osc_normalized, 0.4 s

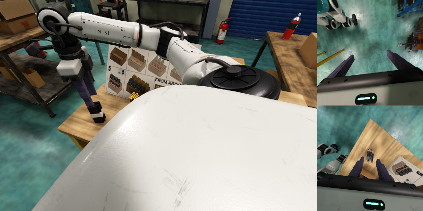R 470 -362 135, 0 0 -100, 44 -90 0, 48. L 376 462 346, 0 0 -100, 0 100 0, 128. Base. Head -70 46. Camera 98 -76 502, 24 -65 -72, -94 -34 0

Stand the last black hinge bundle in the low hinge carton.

[0.013, 0.017, -0.149, 0.000, 0.000, 0.000, 0.29, 0.000, 0.000, 0.000, 0.000, 0.000, 0.000, -1.00, 0.000, 0.000, 0.000, 0.000, 0.000]
